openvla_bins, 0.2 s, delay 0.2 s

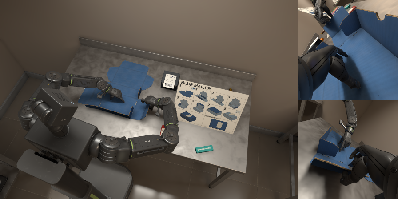R -23 41 1547, -32 38 87, -76 -64 0, 26, tips 13 12 91, 13 66 92, 5 36 62, -8 34 55, -18 33 50. L -224 7 1650, 2 50 87, -98 -15 11, 58, tips 12 11 102, 13 -84 105, 5 -36 62, -9 -33 56, -18 -33 50. Base. Camera 1444, 0 -50 -87

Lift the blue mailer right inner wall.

105 117 122 129 126 124 79 128 128 128 128 128 128 128 128 128 128 128 128 128 128 128 128 128 128 128 128 128 139 128 128 128 128 128 128 128 128 128 128 128 128 128 128 128 128 128 128
